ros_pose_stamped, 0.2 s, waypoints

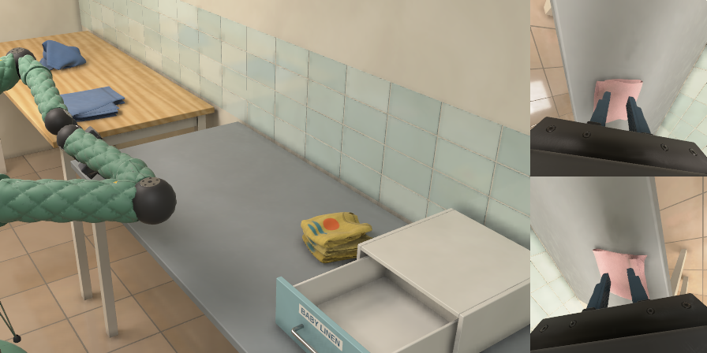R 593 -116 68, 62 -4 -78, -77 14 -62, 30. L 605 6 71, 60 -18 -78, 77 -14 62, 29. Base. Camera -135 -1909 1020, 53 72 -45, 81 -59 1
right_pose: {position: {x: 0.5928, y: -0.1160, z: 0.0680}, orientation: {x: -0.615, y: 0.716, z: -0.231, w: 0.237}}
right_gripper: {position: 0.0302}
left_pose: {position: {x: 0.6049, y: 0.0063, z: 0.0712}, orientation: {x: 0.731, y: 0.596, z: 0.187, w: 0.274}}
left_gripper: {position: 0.0291}
base: {forward: 0.0000, left: 0.0000, turn_left: 0.000}

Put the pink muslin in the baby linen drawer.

right_pose: {position: {x: 0.5879, y: -0.1154, z: 0.0797}, orientation: {x: -0.620, y: 0.726, z: -0.207, w: 0.215}}
left_pose: {position: {x: 0.6034, y: 0.0064, z: 0.0827}, orientation: {x: 0.739, y: 0.604, z: 0.166, w: 0.249}}
